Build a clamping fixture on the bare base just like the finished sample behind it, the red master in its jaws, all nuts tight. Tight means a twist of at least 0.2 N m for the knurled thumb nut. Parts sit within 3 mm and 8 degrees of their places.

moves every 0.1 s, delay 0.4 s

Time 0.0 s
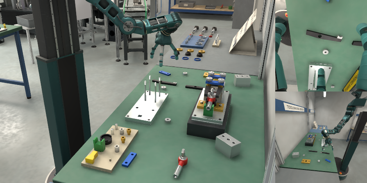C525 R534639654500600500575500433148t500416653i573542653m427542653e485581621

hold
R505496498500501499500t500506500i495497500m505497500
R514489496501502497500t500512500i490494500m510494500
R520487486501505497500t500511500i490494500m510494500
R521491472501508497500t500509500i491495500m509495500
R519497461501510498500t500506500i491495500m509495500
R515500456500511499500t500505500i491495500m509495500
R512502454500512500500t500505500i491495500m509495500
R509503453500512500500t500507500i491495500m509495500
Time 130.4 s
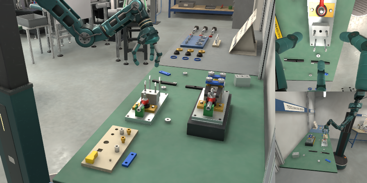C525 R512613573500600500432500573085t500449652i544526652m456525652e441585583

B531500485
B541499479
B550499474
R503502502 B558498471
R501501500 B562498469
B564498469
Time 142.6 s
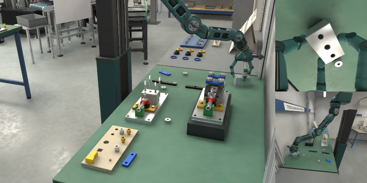C525 R645661641499599484410492458065t500462652i540523652m467519653e567584632

Rm505497500
Ri499500500m505497500
Rm506497499
Rm506496499
Ri499500500m506496499
Rt500507498i491495499m509495497
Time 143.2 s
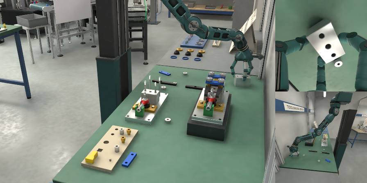C525 R645661641499599484410492458061t500465653i542524652m471517653e567584631

Rt500521493i474485493m524486488
Rt500531485i459476482m537479475
Rt500529484i455474478m537479472
Rt500521488m532482475
Rt500512494m527484479
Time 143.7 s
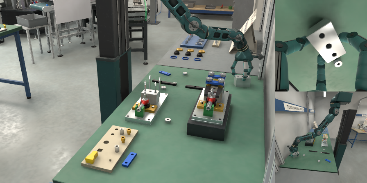C525 R645661641499599484410492458053t500471651i542524653m477513652e567584631

Rt500509496
hold
hold
Rt500509495
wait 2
R501499499
hold
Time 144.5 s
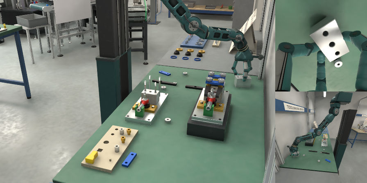C525 R645661641499599485410492458037t500488644i547527652m487507647e567584631

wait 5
R499486500
R498471500501499499500
R497457500502500498500m524486481
R494447499502500499500
R494443499502500498500
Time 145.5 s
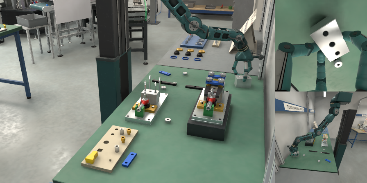C525 R645660640499599485410492458036t500488644i547527652m488507647e566585631

R495444499503500498500
R495446499503500498500
R496445499503500498500
R495445499504500498500
R495444499504500498500
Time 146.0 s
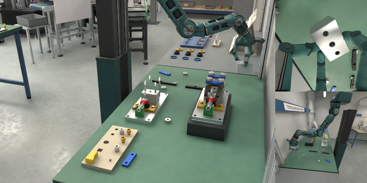C525 R643634640503599490410498457036t500488644i547527652m488507647e561589629

R494444499503500498500
R495444499503500498500
R495444499503500498500
R495446499503500499500
R495455499502500499500
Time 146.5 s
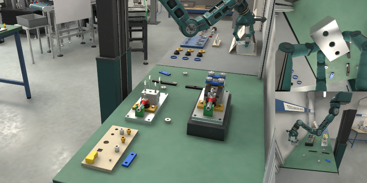C525 R640605640507600497410505457036t500488644i547527652m488507647e566586628

R496464500
R498479500
hold
hold
hold
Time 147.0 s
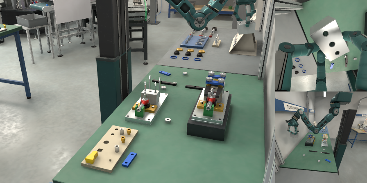C525 R638580639510599501410510458036t500488644i547527652m488507647e576577628

hold
B495500494
B487500484
B477501472
R495495500 B468501461
R494495499 B460502452
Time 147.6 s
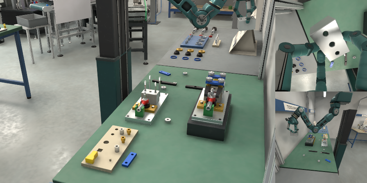C525 R637579638510600501409509459036t500488644i547527652m488507647e576576627

B453502444
B446503436
R498498501 B441504430
B438504426
B435505424
